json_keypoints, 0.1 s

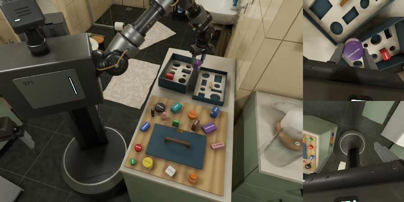R 371 -109 330, 0 0 -100, 0 -100 0, 110. L -67 750 128, 0 0 -100, 9 -100 0, 51. Camera 741 224 868, -62 18 -77, 28 96 0
{"right": {"points": [371.2, -109.5, 450.4, 371.0, -44.4, 330.4, 371.1, -174.4, 330.4]}, "left": {"points": [-67.1, 750.6, 247.8, -63.5, 715.1, 127.9, -69.8, 785.3, 127.7]}}

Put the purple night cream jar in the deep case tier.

{"right": {"points": [371.2, -109.5, 450.4, 371.1, -44.5, 330.4, 371.1, -174.5, 330.3]}, "left": {"points": [-114.8, 732.7, 248.1, -112.0, 702.0, 128.2, -117.5, 762.6, 128.0]}}
